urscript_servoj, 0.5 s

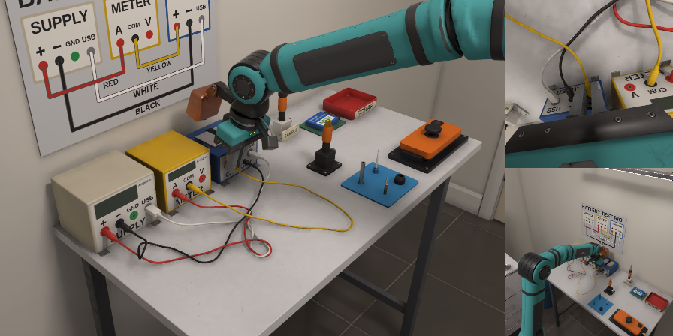R joints 7 9 106 -4 49 12, 771 -100 48, 26 -8 -96, 29 96 0, 10. Camera 320 771 658, 36 -77 -53, -90 -43 1
servoj([0.1256, 0.1624, 1.8492, -0.0615, 0.8600, 0.2050])
rq_move(232)

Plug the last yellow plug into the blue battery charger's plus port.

servoj([0.1248, 0.1551, 1.8470, -0.0642, 0.8616, 0.2071])
rq_move(202)
